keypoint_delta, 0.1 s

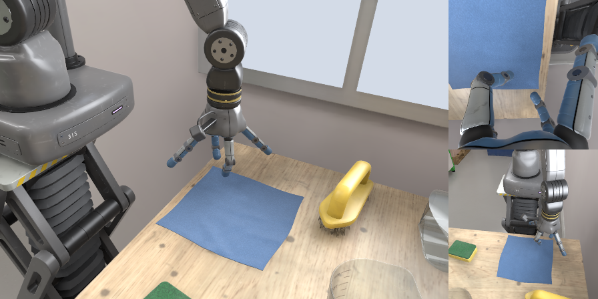R 7 410 597, -1 100 0, -29 0 96, 43, tips 0 -29 123, 96 0 109, 0 27 123, -96 0 109. Camera 455, 2 54 84, 100 -3 0

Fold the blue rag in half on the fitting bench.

R498504501498499514506499486t500504499i500500499m500495498r500500499
